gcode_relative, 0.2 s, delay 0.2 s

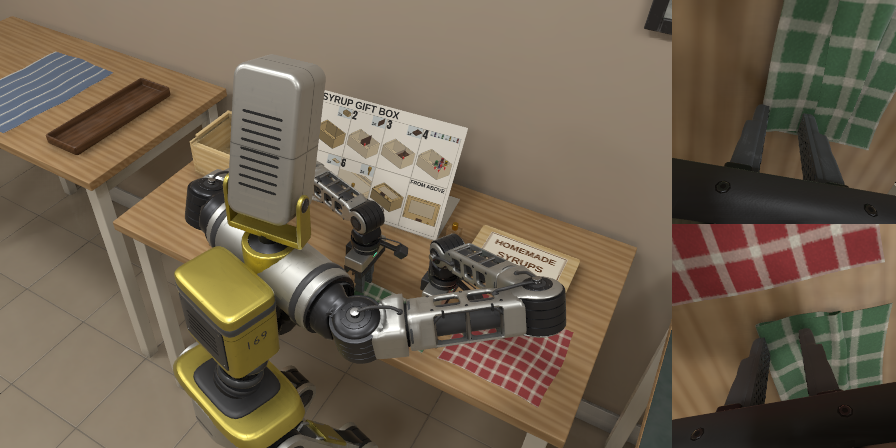R 367 -163 23, 0 0 -100, -97 -24 0, 28. L 319 27 22, 0 0 -100, -97 -25 0, 28. Base. Camera -435 -689 1150, 50 54 -67, 73 -68 0

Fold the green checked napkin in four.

T1 G91 G1 X0.1 Y0.0 Z-2.8
T2 G91 G1 X0.4 Y0.0 Z-2.0
